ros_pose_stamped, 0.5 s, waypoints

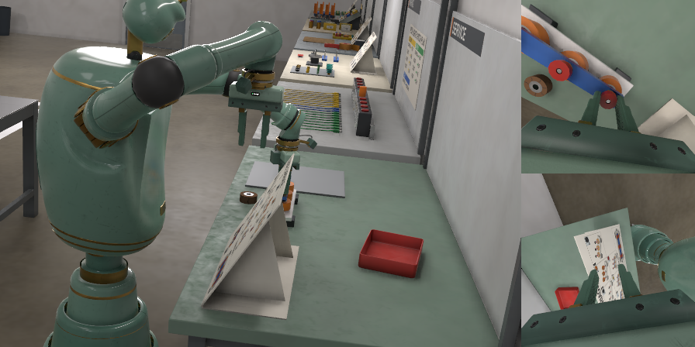R 384 -237 378, 0 0 -100, -100 4 0, 36. L 448 295 106, 0 0 -100, 37 -93 0, 27. Base. Camera 490 -1731 769, -5 95 -30, 99 8 9
right_pose: {position: {x: 0.3835, y: -0.2370, z: 0.3785}, orientation: {x: -0.694, y: 0.720, z: -0.001, w: 0.000}}
right_gripper: {position: 0.0357}
left_pose: {position: {x: 0.4485, y: 0.2948, z: 0.1061}, orientation: {x: -0.983, y: -0.186, z: 0.000, w: 0.001}}
left_gripper: {position: 0.0269}
base: {forward: 0.0000, left: 0.0000, turn_left: 0.000}

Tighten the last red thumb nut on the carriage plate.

right_pose: {position: {x: 0.3832, y: -0.2374, z: 0.3790}, orientation: {x: -0.694, y: 0.720, z: 0.004, w: -0.004}}
left_pose: {position: {x: 0.4485, y: 0.2937, z: 0.1056}, orientation: {x: -0.971, y: -0.240, z: 0.000, w: 0.000}}
left_gripper: {position: 0.0437}
base: {forward: 0.0000, left: -0.0001, turn_left: 0.000}
